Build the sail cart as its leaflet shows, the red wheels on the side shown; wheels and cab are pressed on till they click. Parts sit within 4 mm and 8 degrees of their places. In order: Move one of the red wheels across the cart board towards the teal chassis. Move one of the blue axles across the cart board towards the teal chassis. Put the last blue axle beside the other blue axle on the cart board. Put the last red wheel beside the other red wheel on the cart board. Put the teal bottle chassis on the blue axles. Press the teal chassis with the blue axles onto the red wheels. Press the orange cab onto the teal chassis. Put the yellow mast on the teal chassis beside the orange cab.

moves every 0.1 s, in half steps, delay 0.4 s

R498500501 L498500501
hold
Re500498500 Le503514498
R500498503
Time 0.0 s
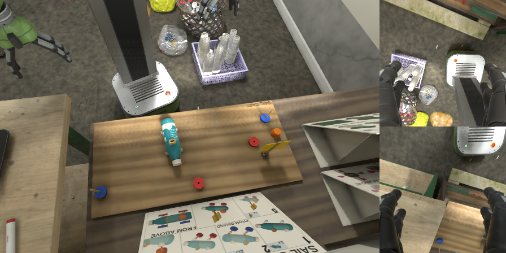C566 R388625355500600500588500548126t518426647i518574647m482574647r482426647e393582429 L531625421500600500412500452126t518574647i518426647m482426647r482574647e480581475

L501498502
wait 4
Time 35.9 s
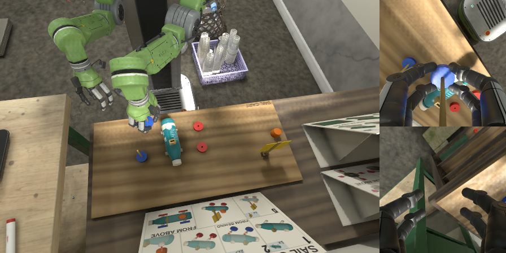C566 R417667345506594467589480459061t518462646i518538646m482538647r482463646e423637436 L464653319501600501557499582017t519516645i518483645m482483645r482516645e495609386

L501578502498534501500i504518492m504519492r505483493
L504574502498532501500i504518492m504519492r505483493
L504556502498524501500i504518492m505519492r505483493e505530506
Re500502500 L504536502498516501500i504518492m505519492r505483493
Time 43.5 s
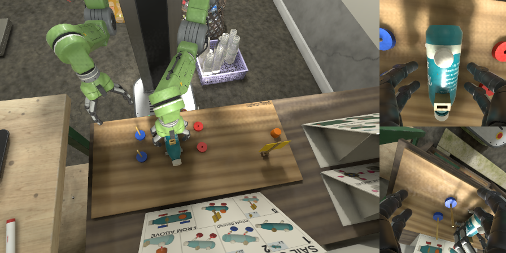C566 R436656332516597481575501566110t518437647i518563647m482562647r482438647e420631412 L489672312500600500597500525076t519546647i518454647m482454647r482546647e506622386

Lt500498500i500503500m500502500r500497500
Lt500494500i500507500m500507500r500493500
Lt500488500i500512500m500512500r500488500
Lt500488500i500510500m500511500r500490500
Lt500495500i500505500m500505500r500495500
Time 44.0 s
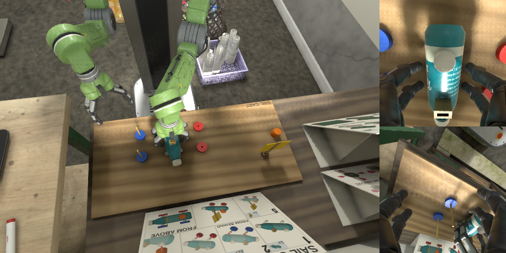C566 R436656332516597481575501566110t518437647i518563647m482562647r482438647e420631412 L488673312500600499597500525068t519543647i518459647m482459647r482541647e506623386

Lr500498500
Lt500489497i500517496m500517496r500483496
Lt500478493i500532489m500532489r500469489
L501496502t500471490i500540483m500540483r500460483
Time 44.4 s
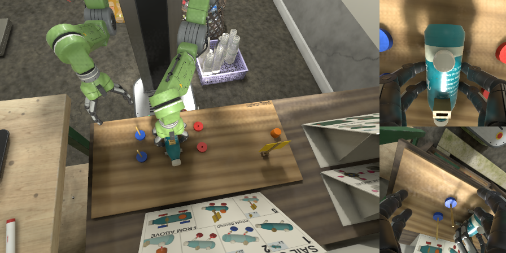C566 R436656332516597481575501566110t518437647i518563647m482562647r482438647e420631412 L488673312500600499597500525049t519533647i518467647m482467647r482533647e506623386

L501484502t500474491i500538485m500538485r500462485
L500470503500500503500t500476492i500536486m500536486r500465486
L496456501499500511500i500534487m500534487r500466487
L492448499496500518500t500478493i500533488m500533488r500467488
L486452498495500527500i500532489r500468489
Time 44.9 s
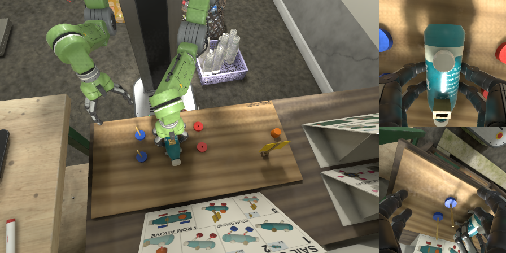C566 R436656332516597481575501566110t518437647i518563647m482562647r482438647e420631412 L488672312500600499597500525046t519531646i518469646m482469646r482531646e506622386

L482460499493502533500t500479494m500532489r500469489
L482464499493502536500
L480464498492502539500i500531489
L480464498492502539500m500531489
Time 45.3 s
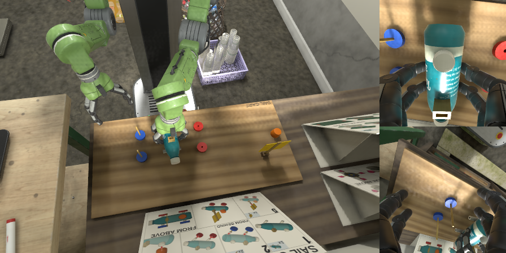C566 R436656332516597481575501566110t518437647i518563647m482562647r482438647e420631412 L486663311490599497596511525046t519531646i518469646m482469646r482531646e508620386

L480466498491502537500
L480466498491502537500
L480464498491502537500
L482466499494502538500
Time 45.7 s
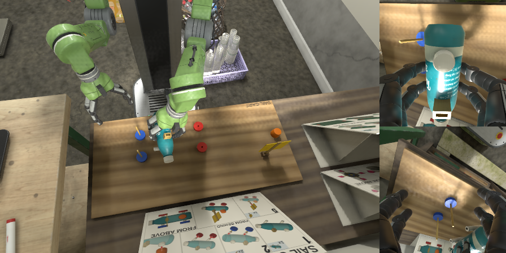C566 R436656332516597481575501566110t518437647i518563647m482562647r482438647e420631412 L481655310463592492590538522046t519531646i518469646m482469646r482531646e513621389

L480466498494502538500
L480466498491502537500
L479468499491502537500
L479472499491502537500
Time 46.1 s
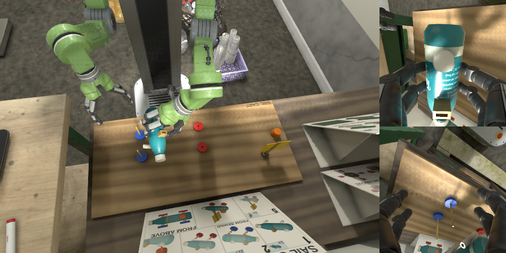C566 R436656332516597481575501566110t518437647i518563647m482562647r482438647e420631412 L476647309439578487576563518046t519531646i518469646m482469646r482531646e517623391

L482480499491502537500
L490500500492500539500
L496520501492500539500
L498534501491502537500
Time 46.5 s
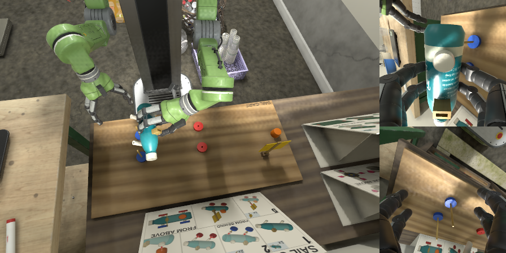C566 R436656332516597481575501566110t518437647i518563647m482562647r482438647e420631412 L471639308419557484556582513046t519531646i518469646m482469646r482531646e519625393

L501542502493502536500
L500544503493502536500
L500542503492502532500
L501530502494500525500
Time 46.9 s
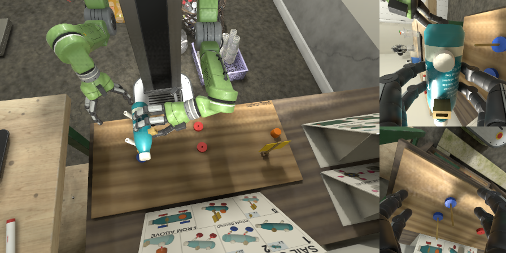C566 R436656332516597481575501566110t518437647i518563647m482562647r482438647e420631412 L468640308407531482530595507046t519531646i518469646m482469646r482531646e521629396

L501520502495500517500
R500498503
L500500503500498503500
hold
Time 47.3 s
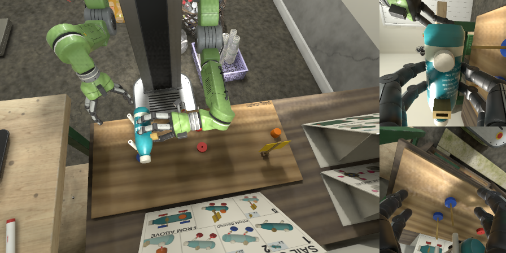C566 R436656332516597481575501566110t518437647i518563647m482562647r482438647e420631412 L468648308402505483505600501046t519531646i518469646m482469646r482531646e522631394

hold
L498504501502502499500
L498510501
L498510501
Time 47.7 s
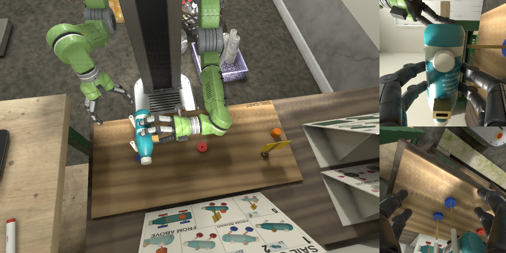C566 R436656332516597481575501566110t518437647i518563647m482562647r482438647e420631413 L468650308402499482499600500046t519531646i518469646m482469646r482531646e522631393

L500510503
L501506502
L501504502
hold
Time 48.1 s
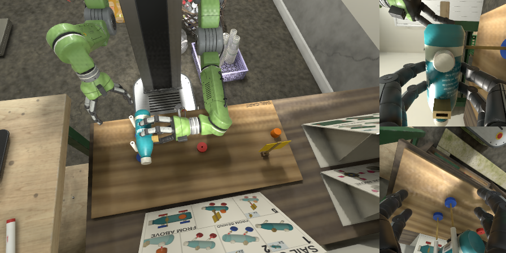C566 R436656332516597481575501566110t518437647i518563647m482562647r482438647e420631412 L468652308401500483500600501046t519531646i518469646m482469646r482531646e522631392

hold
hold
L498504501
L498510501
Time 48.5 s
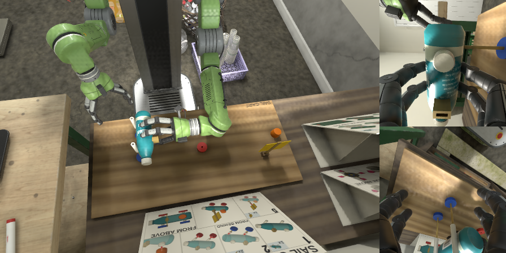C566 R436656332516597481575501566110t518437647i518563647m482562647r482438647e420631412 L468653308401500483500600500046t519531646i518469646m482469646r482531646e522631392

L501516502501500502500
L501520502
L498524501502498496500
L494526502503498490500
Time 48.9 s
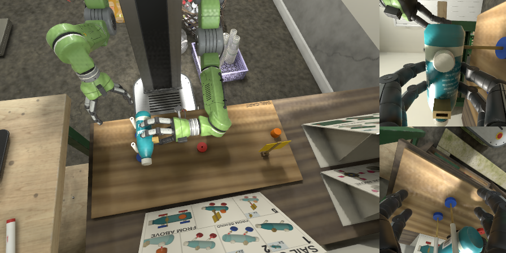C566 R436656332516597481575501566110t518437647i518563647m482562647r482438647e420631412 L468654308401500483500600501046t519531646i518469646m482469646r482531646e522631391

L487526500502500480500
L482524499505500471500
L482520499507500467500
L482514499506500465500
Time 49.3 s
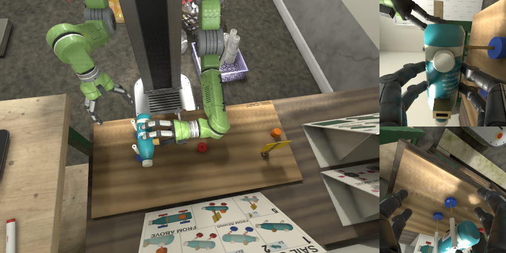C566 R436656332516597481575501566110t518437647i518563647m482562647r482438647e420631412 L468659307402500483500600502046t519531646i518469646m482469646r482531646e522630390

L483506498506500465500
L482500499506500465500
L480496498507500464500
L480494498506500462500
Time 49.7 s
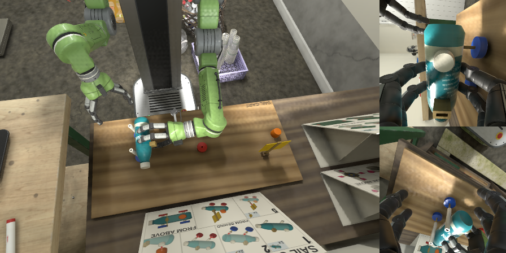C566 R436656332516597481575501566110t518437647i518563647m482562647r482438647e420631412 L464665307404523483522597506046t519531646i518469646m482469646r482531646e519631392

L482490496504500463500
L484490500506500465500
L487492500507500464500
L490492500506500462500
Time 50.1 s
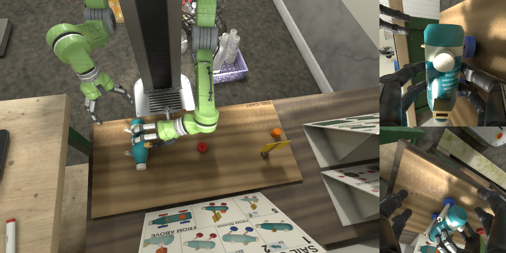C566 R436656332516597481575501566110t518437647i518563647m482562647r482438647e420631412 L460666306414549485548587510046t519531646i518469646m482469646r482531646e516629392

L490494500506500462500
L489496499507500464500
L489498499507502464500
L490500500504502463500
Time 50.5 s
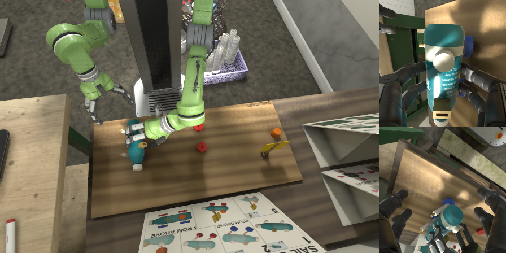C566 R436656332516597481575501566110t518437647i518563647m482562647r482438647e420631412 L458666306430571488569571514046t519531646i518469646m482469646r482531646e511625389

L491502502504500463500e464478477
L493504501507500464500e462474474
L493506501507500464500
L494508502506500462500
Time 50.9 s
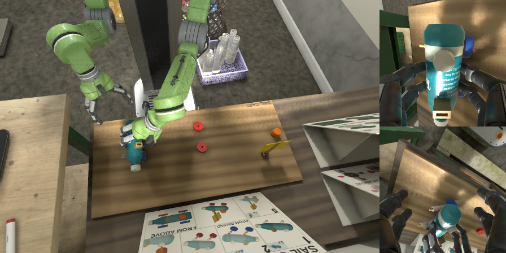C566 R436656332516597481575501566110t518437647i518563647m482562647r482438647e420631412 L456666305452588492586548516046t519531646i518469646m482469646r482531646e504619384

L494510502506500462500
L493510501506500465500
L490512500506500465500
L487512500506500465500
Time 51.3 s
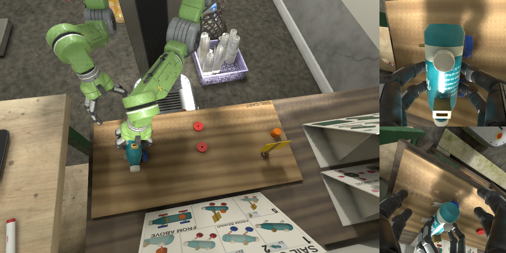C566 R436656332516597481575501566110t518437647i518563647m482562647r482438647e420631412 L455668305478598497596522518046t519531646i518469646m482469646r482531646e495613378

L487508500505500473500
L491504502502500483500t500484496i500524493m500524493r500477494
Lt500495499i500509499m500509499r500492499
L501500502499500498500t500501500i500499500m500499500r500501500
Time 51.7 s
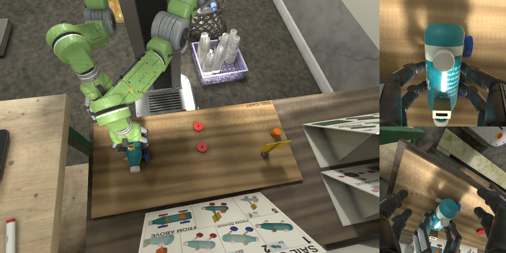C566 R436656332516597481575501566110t518437647i518563647m482562647r482438647e420631412 L454670305506600502598494519046t519531646i518469646m482469646r482531646e484602371

Lt500501500i500499500
Lt500501500i500498500m500498500r500501500
Lt500502500i500498500m500498500r500501500
L502498503t500505500i500494500m500494500r500505500
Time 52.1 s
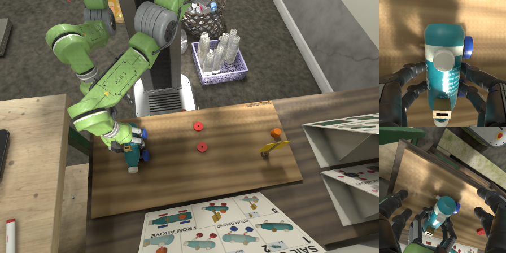C566 R436656332516597481575501566110t518437647i518563647m482562647r482438647e420631412 L452672305517598504597482518048t519532646i518469647m482468647r482532646e480597368

Lt500509500i500491500m500491500r500510500
Lt500506500m500493500r500508500
Li500496500
Lt500501500r500501500
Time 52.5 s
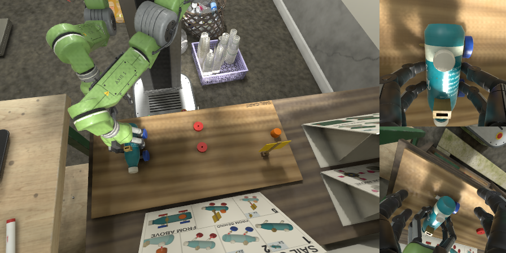C566 R436656332516597481575501566110t518437647i518563647m482562647r482438647e420631412 L452672305517598503597482518053t519535646i518466647m482466647r482534646e480597369

L501498502499500511500
L504498502496500521500
L508500504495502529500
L507498505494502535500
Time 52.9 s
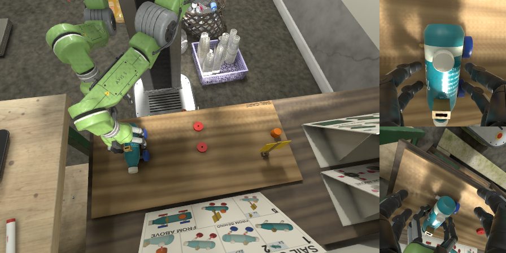C566 R436656332516597481575501566110t518437647i518563647m482562647r482438647e420631412 L452672305517598503597482518067t519541646i518459647m482458647r482542646e480597369

L508498504494500535500
L508500504494500535500
L505500503494500538500
L505500503494500538500
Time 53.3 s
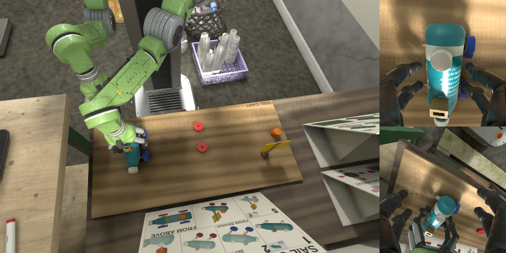C566 R436656332516597481575501566110t518437647i518563647m482562647r482438647e420631412 L452672305500600500598500518068t519542646i518459647m482458647r482542646e489608374

L507500502495500532500
L507500502496500524500
L504500502498500514500
hold
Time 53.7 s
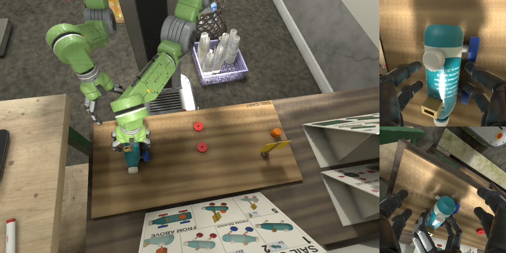C566 R436656332516597481575501566110t518437647i518563647m482562647r482438647e420631412 L453671305473596496595528517068t519542646i518459647m482458647r482542646e498616381

hold
hold
hold
hold
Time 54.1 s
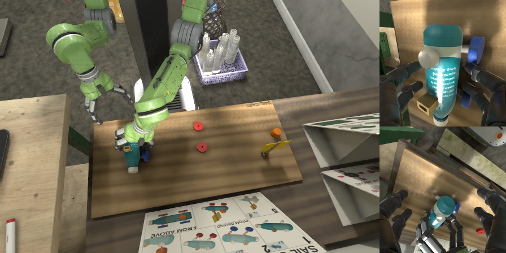C566 R436656332516597481575501566110t518437647i518563647m482562647r482438647e420631412 L453671305459591493589542516068t519542646i518459647m482458647r482542646e502619383

L502500503
hold
hold
hold
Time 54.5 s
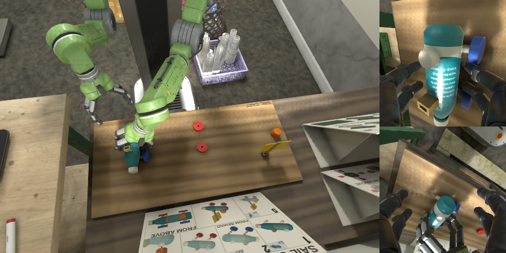C566 R436656332516597481575501566110t518437647i518563647m482562647r482438647e420631412 L453672305459591493589542516068t519542646i518459647m482458647r482542646e502619383

hold
Rt500505500i500495500m500496500r500505500 Lt500494500i500506500m500506500r500494500
Lt500489500i500511500m500511500r500489500
Ri500495500 Lt500488500i500512500m500512500r500488500
Rt500502500i500495500m500496500r500505500 Lt500493500i500510499m500510499r500490499
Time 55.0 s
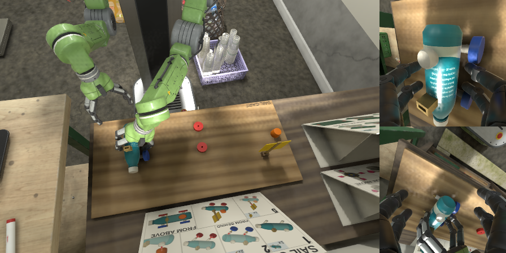C566 R436656332516597481575501566110t518437647i518563647m482562647r482438647e420631412 L453672305459591494589542516068t519542646i518459647m482458647r482542646e502619383

Rt500502500i500495500r500505500 Lt500485496i500523494m500523494r500477494
Rt500502500i500495500m500496500r500505500 Lt500475491i500536486m500536486r500464487
Rt500503500i500495500m500496500r500505500 Lt500473490i500538484m500538485r500462485
Rt500503500i500495500m500496500r500505500 Lt500475491i500536486m500536486r500464486
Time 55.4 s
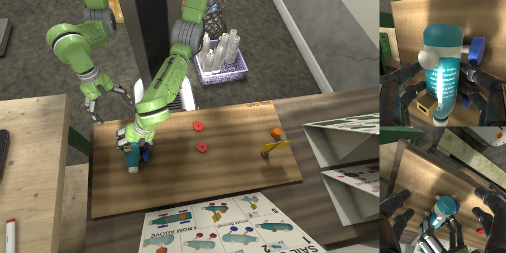C566 R436656332516597481575501566100t518442647i518558647m482559647r482442647e420631412 L453672305459591494589542516049t519533647i518467647m482467647r482533647e502619383

Rt500504500i500495500m500496500r500505500 Lt500476492i500535487m500535487r500466487
Rt500504500i500495500m500496500r500505500 Lt500477493i500534488m500534488r500467488
Rt500504500i500495500m500496500r500505500 Lt500478493i500533488m500533488
Rt500504500i500495500m500496500r500505500 Lm500532488r500468488
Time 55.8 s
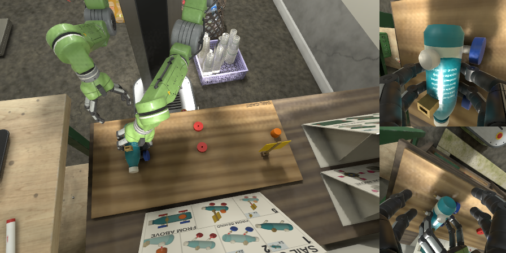C566 R436656332516597481575501566091t518445647i518552647m482554647r482448647e420631412 L453672305459591494589542516046t519531646i518469646m482469646r482531646e502619383

Rt500504500i500495500m500496500r500505500 Li500532489m500532489r500468489
Rt500504500i500495500m500496500r500505500
Rt500504500i500495500m500496500r500505500
Rt500503500i500495500m500496500r500505500
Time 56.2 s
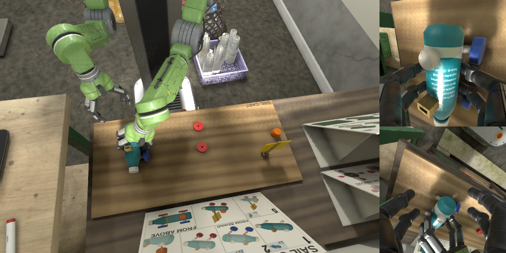C566 R436656332516597481575501566081t518450647i518546646m482550647r482454647e420631412 L453672305459591493589542516046t519531646i518469646m482469646r482531646e502619383

Rt500504500i500495500m500496500r500505500
Rt500505500i500495500m500495500r500505500
Rt500505500i500495500m500495500r500505500
Rt500505500i500495500m500495500r500505500
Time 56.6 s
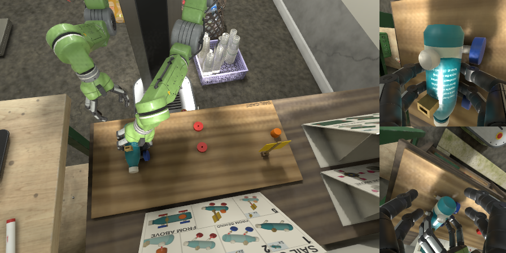C566 R436656332516597481575501566070t518454647i518541646m482545647r482460647e420631412 L453672305459591493589542516046t519531646i518469646m482469646r482531646e502619383

Rt500505500i500495500m500495500r500505500
Rt500505500i500495500m500495500r500505500
Rt500505500i500495500m500495500r500505500
Rt500505500i500495500m500495500r500505500
